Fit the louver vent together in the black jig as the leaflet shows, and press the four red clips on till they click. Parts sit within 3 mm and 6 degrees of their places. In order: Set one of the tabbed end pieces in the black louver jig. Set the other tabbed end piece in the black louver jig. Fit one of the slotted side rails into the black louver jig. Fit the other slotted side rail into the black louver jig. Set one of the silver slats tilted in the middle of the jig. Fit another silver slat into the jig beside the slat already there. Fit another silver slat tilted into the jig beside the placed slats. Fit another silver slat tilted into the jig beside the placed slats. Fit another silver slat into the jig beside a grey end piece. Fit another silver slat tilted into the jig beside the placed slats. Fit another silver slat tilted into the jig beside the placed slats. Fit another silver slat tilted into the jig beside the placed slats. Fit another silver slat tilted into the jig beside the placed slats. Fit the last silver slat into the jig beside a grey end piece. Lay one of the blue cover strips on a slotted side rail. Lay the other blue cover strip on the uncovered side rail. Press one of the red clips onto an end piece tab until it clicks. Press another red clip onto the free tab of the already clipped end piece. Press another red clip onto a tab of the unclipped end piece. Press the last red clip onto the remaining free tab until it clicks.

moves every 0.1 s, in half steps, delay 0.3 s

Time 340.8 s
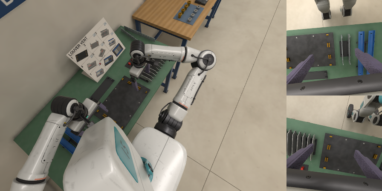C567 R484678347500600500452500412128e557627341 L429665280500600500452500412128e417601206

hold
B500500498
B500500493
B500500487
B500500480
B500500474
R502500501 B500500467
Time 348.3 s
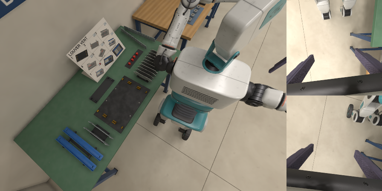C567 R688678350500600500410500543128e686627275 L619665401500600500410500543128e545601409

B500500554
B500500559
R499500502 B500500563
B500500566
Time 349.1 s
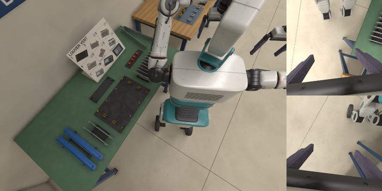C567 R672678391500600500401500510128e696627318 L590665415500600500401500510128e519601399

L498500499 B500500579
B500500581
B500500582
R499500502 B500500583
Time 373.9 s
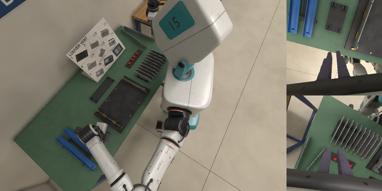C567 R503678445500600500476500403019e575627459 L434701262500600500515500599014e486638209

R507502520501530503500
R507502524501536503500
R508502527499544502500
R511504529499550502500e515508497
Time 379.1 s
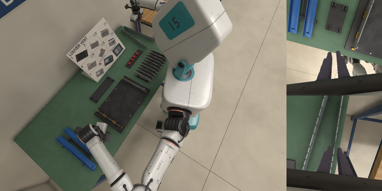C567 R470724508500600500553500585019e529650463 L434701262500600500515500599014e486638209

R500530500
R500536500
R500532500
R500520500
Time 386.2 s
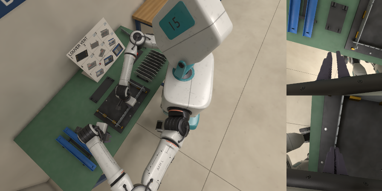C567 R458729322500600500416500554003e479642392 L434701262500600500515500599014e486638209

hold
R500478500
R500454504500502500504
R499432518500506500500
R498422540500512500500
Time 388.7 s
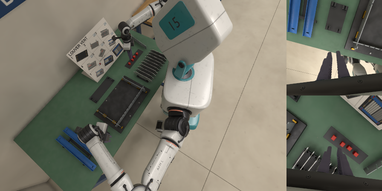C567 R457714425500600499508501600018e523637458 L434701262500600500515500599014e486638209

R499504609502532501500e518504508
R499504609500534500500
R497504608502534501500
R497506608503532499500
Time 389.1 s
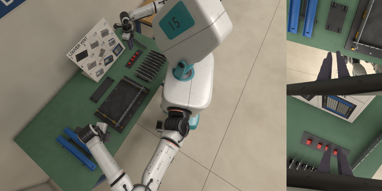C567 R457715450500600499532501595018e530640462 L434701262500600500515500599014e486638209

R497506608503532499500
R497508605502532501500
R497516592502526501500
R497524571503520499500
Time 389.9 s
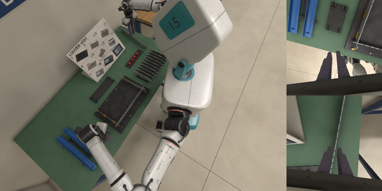C567 R456720493501600499570500571018e524646460 L434701263500600500515500599014e486638209

hold
hold
R496514503502498501500
R494530503
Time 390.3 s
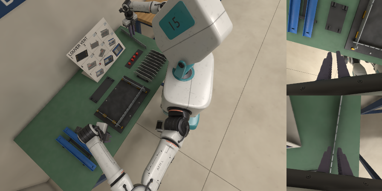C567 R456724494500600500571500570018e522648460 L434701262500600500515500599014e486638209

R496536503
R498534499
R500520500
R500506500
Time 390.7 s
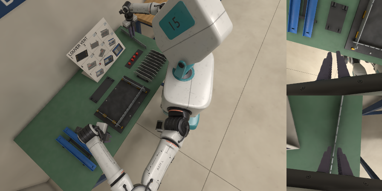C567 R455728494500600500570500571018e522649460 L434701262500600500515500599014e486638209

hold
R500500500500500500482
hold
hold
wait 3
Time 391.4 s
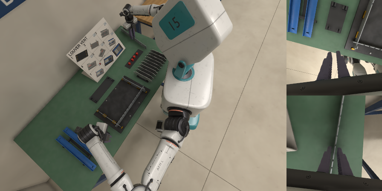C567 R455732494500600500570500571018e521651460 L434701262500600500515500599014e486638209

hold
hold
R500478500
R502456496
R510430485500498500500e526462507
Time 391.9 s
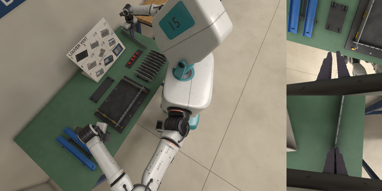C567 R455732494500600500570500571003e521651460 L434701262500600500515500599014e486638209

R522416469500494500500e545454513
R539430446500490500500
R554456427498488499500
R560478417498488499500
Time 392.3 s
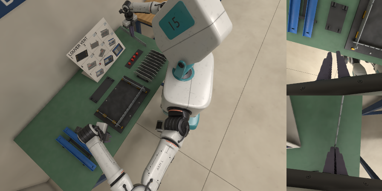C567 R456723493500600501570500572002e524647461 L434701263500600500515500599014e486638209

R562492413498486499500
R557498408496482498500
R550498405496480498500
R536496399496478498500
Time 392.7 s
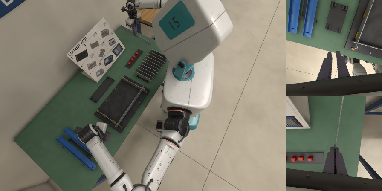C567 R467712478499600502564499577002e542643465 L434701263500600500515500599014e486638209

R522496393496474498500
R504494393499468497500e481478497
R491494392499466497500
R478494394498464499500
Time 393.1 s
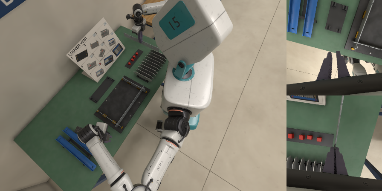C567 R477711457499600501551500586002e552646467 L434701263500600500515500599014e486638209

R470496397498462499500
R461494401497462501500
R453494403497464501500e416464465
R449494406498464499500
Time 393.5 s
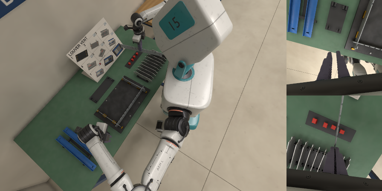C567 R476710434500600501528499596002e544640465 L434701262500600500515500599014e486638209

R447492409500462500500
R446494411499462502500
R446494411497464501500
R446492411497464501500
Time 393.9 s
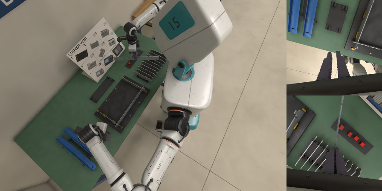C567 R466709412500600501500499600002e525633458 L434701262500600500515500599014e486638209

R446492411499464502500e430488432
R446494411499464502500
R445494410499464502500
R446494411499462502500
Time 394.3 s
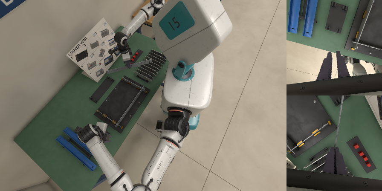C567 R454707392501600500471500596002e507631445 L434701262500600500515500599014e486638209

R446492411499462502500
R446492411499464502500
R445496413499464502500
R448504416499464502500
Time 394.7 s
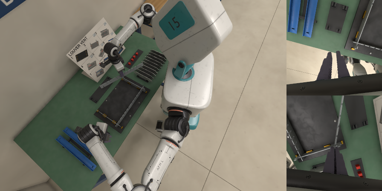C567 R442706372500600500445500584002e492630428 L434701262500600500515500599014e486638209

R451514423499468502500
R461530442501476503500
R473544462501484503500
R485546482499492502500
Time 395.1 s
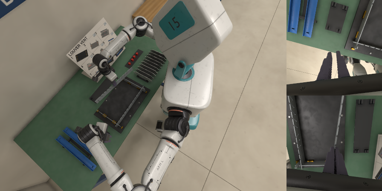C567 R431705353501600500424501565002e482635407 L434701262500600500515500599014e486638209

R494538494
R499522502499500502500
hold
hold
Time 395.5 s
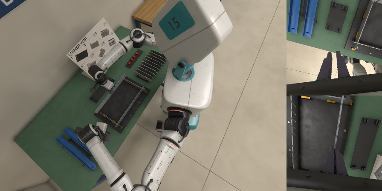C567 R425714343501600500416500554002e479641395 L434701262500600500515500599014e486638209

hold
R498502499
R498506499
R500510500
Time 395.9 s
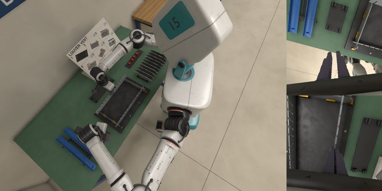C567 R425717343500600500416500554002e479643395 L434701262500600500515500599014e486638209

R499514502
R499522502
R498530499
R501532498
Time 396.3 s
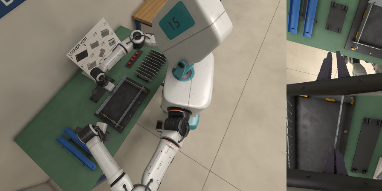C567 R424718343500600500416500554002e479644395 L434701262500600500515500599014e486638209

R500532500
R499528502
R500524500
hold
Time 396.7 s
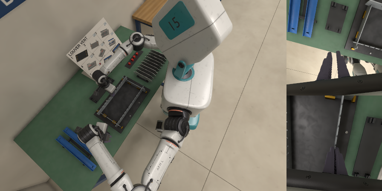C567 R424725343500600500416500554002e478647395 L434701262500600500515500599014e486638209

R500502500
hold
hold
R500504500500500500512
hold
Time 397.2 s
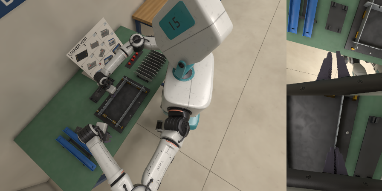C567 R424729343500600500416500554002e478649395 L434701262500600500515500599014e486638209

hold
hold
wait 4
R500484500
R500466500
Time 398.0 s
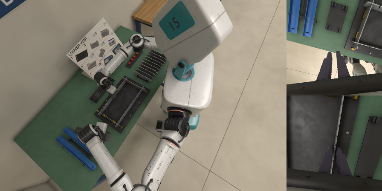C567 R424729343500600500416500554014e478650395 L434701262500600500515500599014e486638209

R500442500
R502428501
R500438500
R500458500
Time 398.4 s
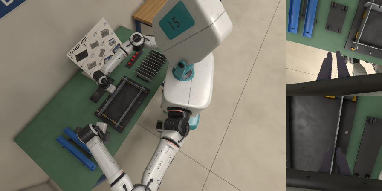C567 R424724343500600500416500554014e478648395 L434701262500600500515500599014e486638209

R500480500
hold
hold
B500500499
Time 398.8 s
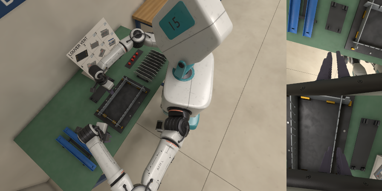C567 R424712343499600500416500554014e479641395 L434701262500600500515500599014e486638209

B500500490
B500500474
R501500503 B500500457
R500500504 L498500504500502500500 B500500445
Re504492502 B500500439
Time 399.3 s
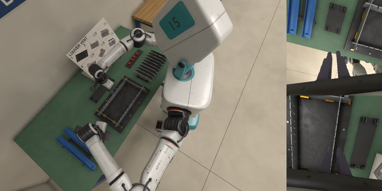C567 R425712346500600500417500556014e480641396 L432701265500600500517500599014e485638210

L501500503 B500500440
B500500448
B500500462
L499500497 B500500479
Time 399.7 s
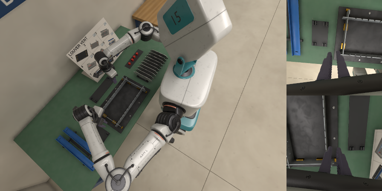C567 R429712368499600500428500569014e491640407 L423701287500600500534500594014e467638222

B500500489
R499500497 L500500496 B502500482
R500500500 L500500500 B504500466
B505500458
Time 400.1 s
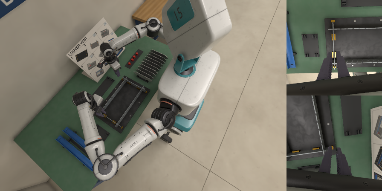C567 R434712380499600500435500576014e502640413 L420701300500600500544500590014e454638233

B504500463
B502500479
hold
R500500496 L500500496
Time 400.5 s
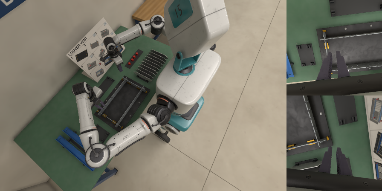C567 R438712393500600500443500582014e508640418 L416701315500600500552500585014e445638243

hold
hold
hold
R515498510500506500500 L513502514
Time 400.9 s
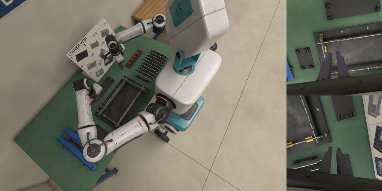C567 R440712395500600500445500583014e511640420 L416701317500600500554500584014e442638247

R532496525500514500500 L529506530
R555492544500524500500 L551510553
R571490558500530500500 L564512570
R580490562498534499500 L570514575e479468559
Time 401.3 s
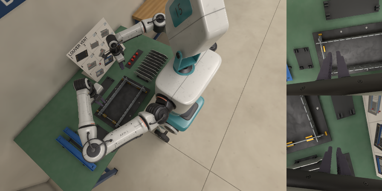C567 R442712396500600500447500585014e512639421 L418701319500600500554500584014e442638248

R582490563498534499500 L572514576e481462567
R583490564499534497500 L572514576e483464575
R583488564499536497500 L572514576
R582488563499536497500 L572514576
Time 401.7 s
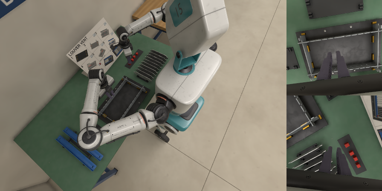C567 R458710409499600500469500595014e525635437 L432704334500600499554501584014e437633258

R582490563501536498500 L572514576
R583490564501534498500e588490535 L572512576
R582490563499534497500e591492530 L572514576
R582490563499536497500 L572514576
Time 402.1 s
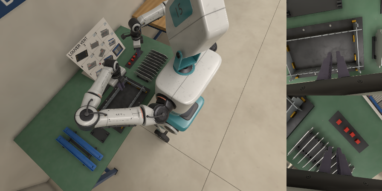C567 R476707423499600500495500600014e543631450 L448707351499600499554501584014e434626276

R582490563501536498500 L571514578e520488600
R582490563501534498500 L572516576e527492600
R582490563499534497500 L570518573e530500594
R582488563499534497500 L557524561
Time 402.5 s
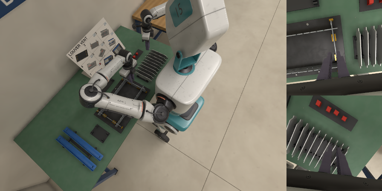C567 R494705437499600500522500597014e564630457 L464710368500600499554501584014e435622299

R580488562501534498500 L543532547
R580490562501534498500 L524534527
R577490559501532498500 L508534511
R559492546501526498500 L501522503
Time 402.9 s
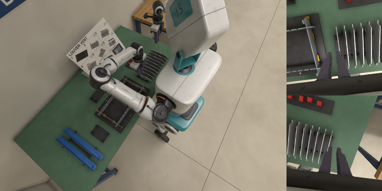C567 R512703451499600500547501588014e585634459 L478715383500600499554501584014e442622320

R538496530501516498500
R518498517501508498500
R506498506
hold
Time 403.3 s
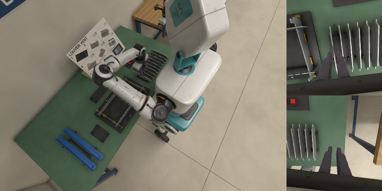C567 R527701462500600500565501576014e601640457 L481721385500600500554500584014e443625326

hold
hold
hold
L500514500500498500500
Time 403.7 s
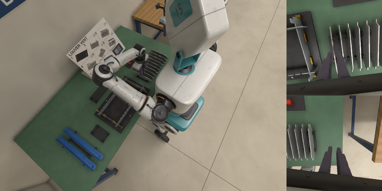C567 R529701464500600500567500574014e603641457 L480721385500600500554500584014e443625326

L501528498
L501534498
L500532500
L500520500
hold
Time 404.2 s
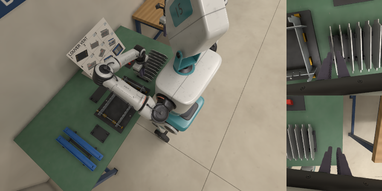C567 R529701464500600500567500574014e603641457 L480724385500600500553500585014e443627327

hold
L500500500500500500486
hold
hold
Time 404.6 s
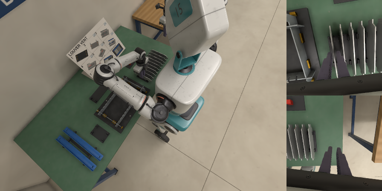C567 R529701464500600500567500574014e603641457 L481729385500600500553500585014e443629328

hold
hold
hold
hold
hold
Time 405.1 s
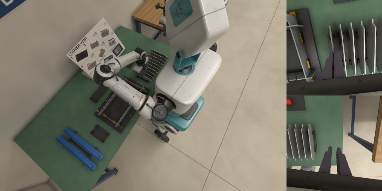C567 R529701464500600500567500574014e603641457 L481729385500600500553500585002e443629328

L500478500
L497456496
L486434481504500497500
L473424462506500494500
L457438442508500493500
L447464427511500492500
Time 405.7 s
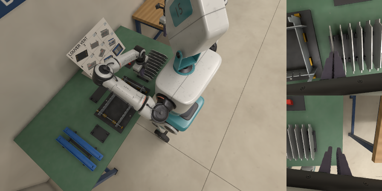C567 R529701464500600500567500574014e603641457 L480722384500600500553500585002e443626326

L442480420511500492500e470510360
L439490416511500492500e482520355
L440492414511500492500
L440492414512500491500
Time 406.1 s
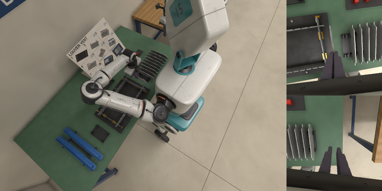C567 R529701464500600500567500574014e603641457 L470710370506599509553489584002e436623303

L439492416512500491500
L440494414511500492500
L440494414511500492500
L439494416511500492500
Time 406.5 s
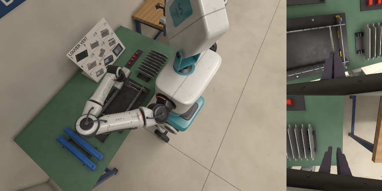C567 R529701464500600500567500574014e603641457 L456708352512597520552477582002e434631270

L438500418511500492500
L444512423511500492500
L463532447508500493500
L480548475505500496500
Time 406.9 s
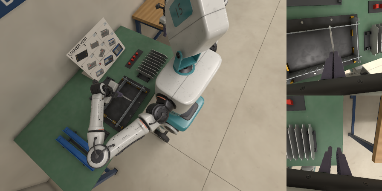C567 R529701464500600500567500574014e603641457 L443707333518594529550465579002e444646242

L492550498
L502540508500500500500
L505522507
hold
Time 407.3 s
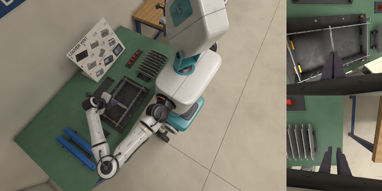C567 R529701464500600500567500574014e603641457 L436714324523591535548458577002e452655232

hold
hold
L501502503503500499500
L500506504
L502514505
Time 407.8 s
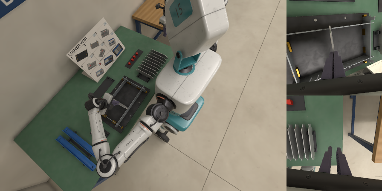C567 R529701464500600500567500574014e603641457 L437718325523591535548458577002e451655233

L505518507
L507522508
L506524510
L506522510
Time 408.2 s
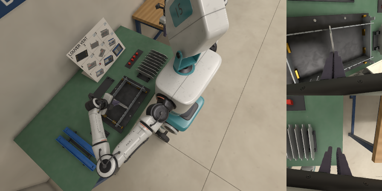C567 R529701464500600500567500574014e603641457 L437720326523590536548457576002e451655233

L503516506
hold
L502502501
hold
